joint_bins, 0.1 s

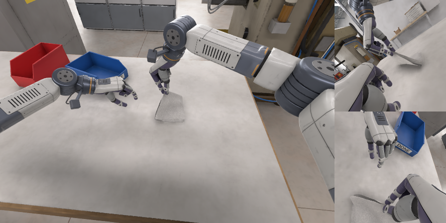R joints 90 9 -84 70 85 -75 7, 597 55 95, -16 -22 -96, 56 78 -27, 0, tips 15 37 125, 16 52 126, 6 45 63, -10 43 56, -22 41 51. L joints 59 58 -65 90 130 -44 -67, 586 191 43, 18 -44 -88, -32 82 -48, 22, tips 15 -21 124, 15 -72 125, 7 -43 74, -10 -40 65, -22 -39 59. Torso joints 642. Base. Camera 129 6 489, 68 5 -73, 8 -100 0

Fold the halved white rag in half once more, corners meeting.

126 121 127 116 128 128 123 1 128 128 128 128 128 128 128 128 128 128 128 128 128 128 128 128 128 128 128 128 128 128 58 128 128 128 128 128 128 128 128 128 128 128 128 128 128 128 128 128 128 128
